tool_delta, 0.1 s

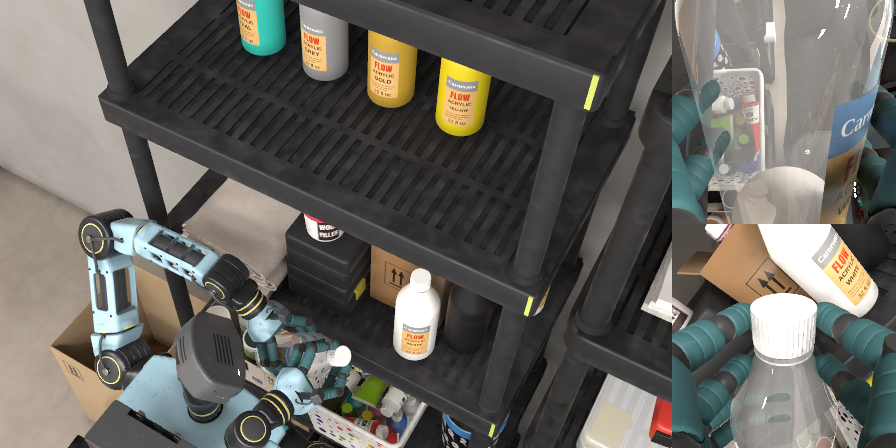R -28 1420 789, 65 16 74, 45 70 -55, 31, tips 19 -23 131, 19 23 131, -19 28 131, -19 -29 131. L -93 1509 842, 60 71 -37, -55 4 -83, 76, tips 19 46 133, 19 -46 133, -19 -45 133, -19 47 133. Camera 2593, -1 79 61, 100 2 0

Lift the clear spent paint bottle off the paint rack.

R500500500500500501485t501515495i500475490m500475491r500522494 L500500500500500500483t500470495i500549487m500547487r500450487
